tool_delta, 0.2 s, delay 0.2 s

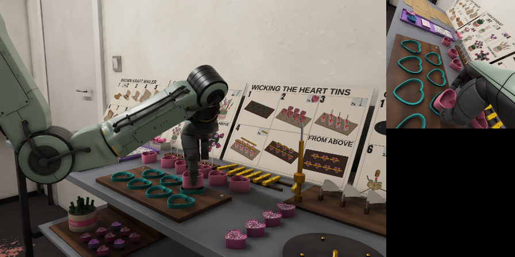R -5 273 818, -1 100 0, -11 0 99, 30, tips 19 21 149, 19 88 150, 8 54 76, -13 51 67. Base. Camera 329, 0 19 98, 100 0 0

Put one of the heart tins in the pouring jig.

R500499506500500500485t501511499i501489498m500500500r500500500 B500500500
